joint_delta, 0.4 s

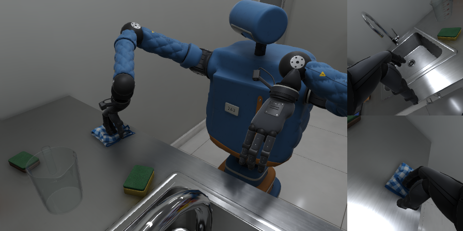R joints -45 138 47 102 98 -90 144, 528 -331 32, 2 20 -98, -10 -97 -20, 45, tips 17 16 124, 26 78 125, 6 78 125, -15 78 121. L joints 109 47 -68 127 76 -102 75, 472 175 167, 0 0 -100, -100 0 0, 96, tips 17 13 122, 29 -106 123, 6 -107 125, -18 -107 121. Torso joints 274. Camera 994 329 563, -67 -55 -51, -63 78 -1

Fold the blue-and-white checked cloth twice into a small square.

R504520510495518492509501t500500500i500500500m500500500r500500500
